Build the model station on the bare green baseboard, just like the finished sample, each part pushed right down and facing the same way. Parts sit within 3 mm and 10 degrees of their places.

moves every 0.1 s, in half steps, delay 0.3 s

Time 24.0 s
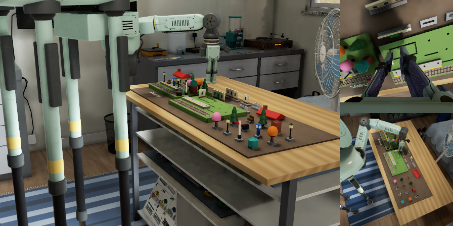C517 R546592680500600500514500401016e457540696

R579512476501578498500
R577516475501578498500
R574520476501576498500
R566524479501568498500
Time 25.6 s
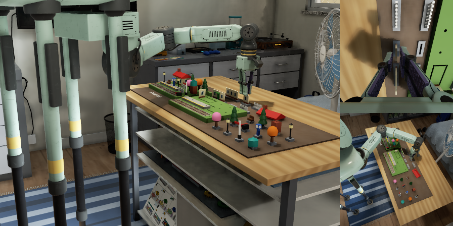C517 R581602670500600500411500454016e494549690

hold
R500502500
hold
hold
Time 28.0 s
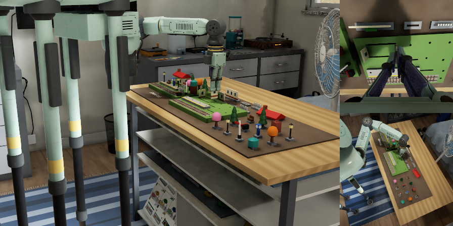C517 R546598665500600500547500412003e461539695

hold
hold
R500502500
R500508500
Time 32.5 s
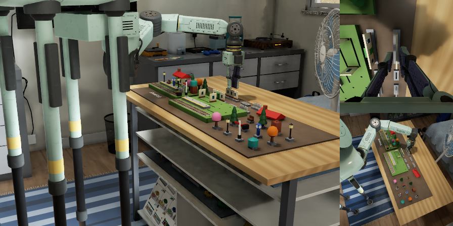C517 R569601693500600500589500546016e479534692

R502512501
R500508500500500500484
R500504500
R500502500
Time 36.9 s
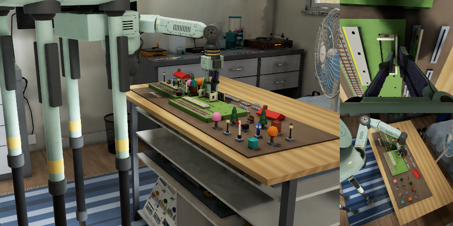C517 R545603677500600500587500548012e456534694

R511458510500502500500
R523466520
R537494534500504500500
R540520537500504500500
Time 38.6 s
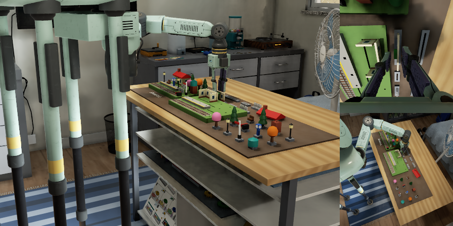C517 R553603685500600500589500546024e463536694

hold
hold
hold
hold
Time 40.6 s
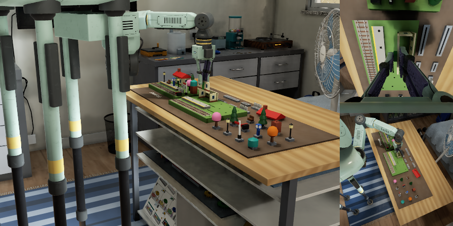C517 R535593671500600500588500548011e448534693

hold
hold
hold
hold
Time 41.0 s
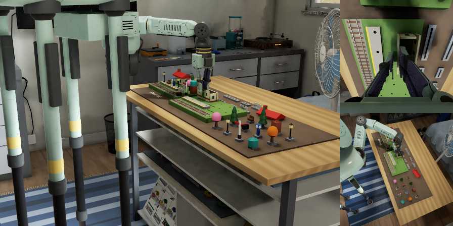C517 R535600672500600500588500548011e448537694

R501506498500498500500
R501510498
R501512498
R500512500
R500512500
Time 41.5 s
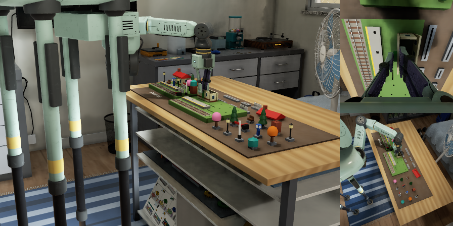C517 R535601671500600500587500549011e448537694

R500510500
hold
hold
R500500500
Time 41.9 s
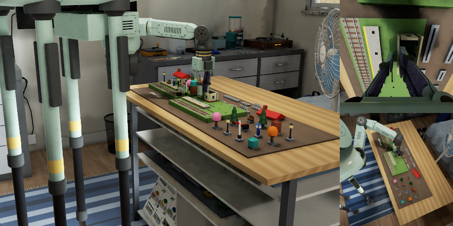C517 R535603671500600500587500549011e448538694

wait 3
R500500500500500500514
R500500500500500500509
hold
hold
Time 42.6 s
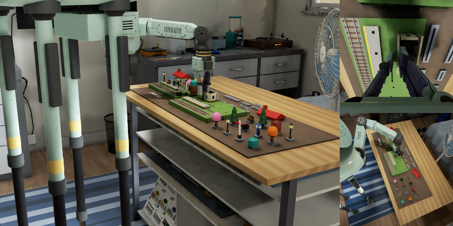C517 R535603671500600500587500549011e448538694

R500496500
R500478500
R504458496500504500540
R519444485500514500540
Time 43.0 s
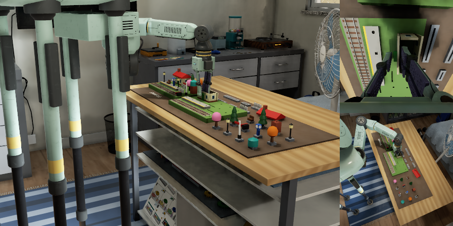C517 R535603671500600500587500549020e448538694

R541444471500528500540
R574458450500546500540
R598476432500562500540
R608488426500570500540e634508490
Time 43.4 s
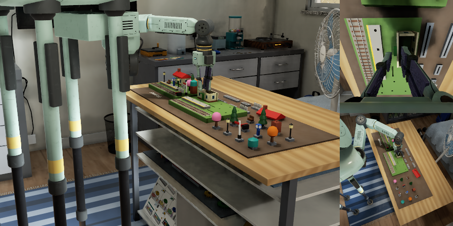C517 R537596670500600500589500545023e449535694

R608492426500572500540e633518483
R609494424500572500540
R609494424501572498540
R610496423501570498538
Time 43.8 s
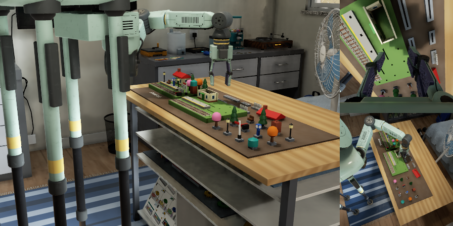C517 R558589656500600500600500500061e479534692

R614500418499572497500
R612512422499570497500
R597528434501562498500
R568550453501546498500
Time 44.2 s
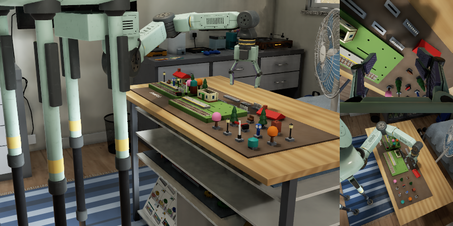C517 R577588642499600500590501456092e499536685

R537566474501526498500
R515564492499510497500
R503548499
R499526502
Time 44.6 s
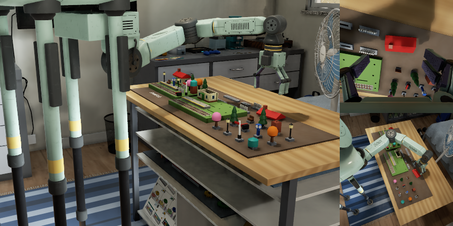C517 R597593627499600500562501422112e519541671

R499510502501500498500
hold
hold
hold
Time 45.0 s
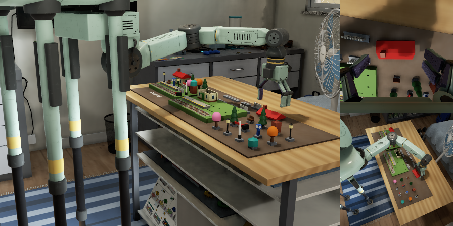C517 R599603626499600500559500419112e521546671

R500500500
R498508499
R498518499
R498522499
R500522500
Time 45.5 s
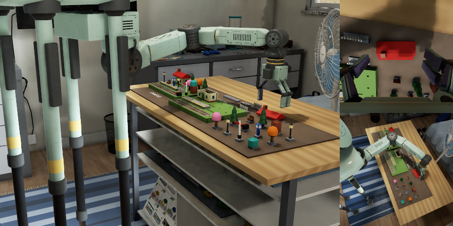C517 R599604626500600500558500419112e521546671

R500526500
R500532500
R500530500
R500520500
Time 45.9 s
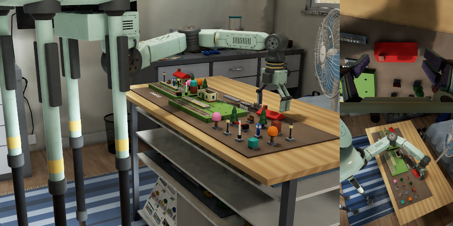C517 R599608626500600500558500419112e521547672

R500512500
R500508500500500500478
R500506500
hold
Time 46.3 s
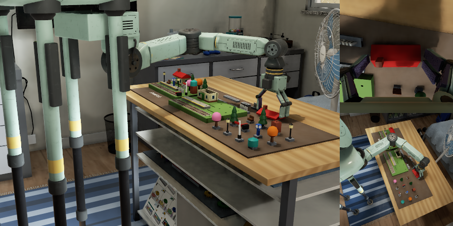C517 R599613626500600500558500419112e521550672

hold
hold
hold
R497496501
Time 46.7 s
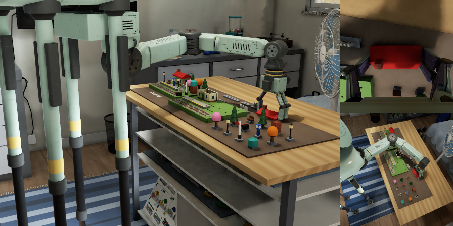C517 R599614626500600500558500419100e521551672

R494482504
R485464513
R462456532500502500500e459486533
R436456553500504500500
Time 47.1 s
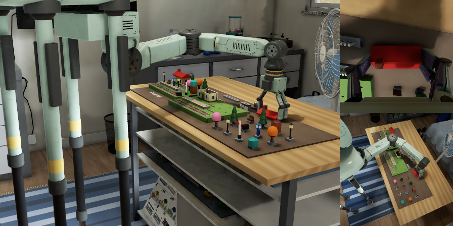C517 R598614626500600500558500419099e521551672

R414464569500506500500
R406470576499506502500
R405474580499506502500
R406474581499506502500
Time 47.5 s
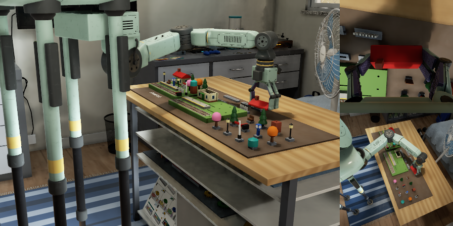C517 R586605636501600501556500417099e508546682

R406476576499506502500
R403478579501506503500
R405482580e388506527
R409486580499504502500e393508518
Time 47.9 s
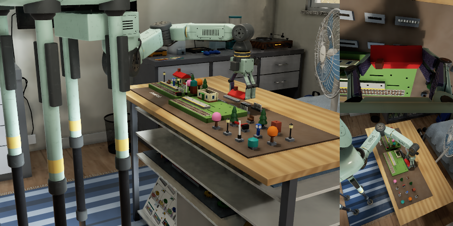C517 R570600650501600500553499415099e491544690

R415492572499506502500e399506510
R425498561e411508505
R448508541501504503500
R469516527
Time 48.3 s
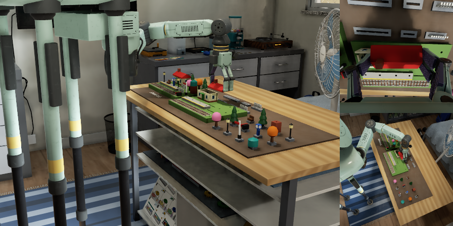C517 R548596668501600500550499413099e462545697

R488514512
R496508503
R500504500
hold
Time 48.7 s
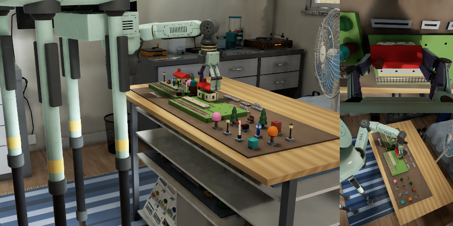C517 R541598674500600500548500412099e454547697

R500500500
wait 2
R503502499
R503506499
R503510499
R502510501
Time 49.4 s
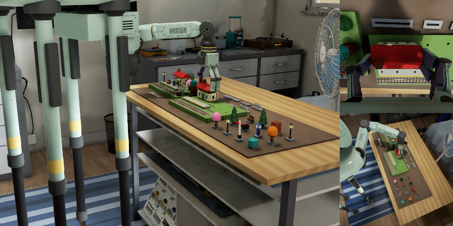C517 R540599674500600500548500412099e454547697

R502510501
R500510500
hold
R500504500
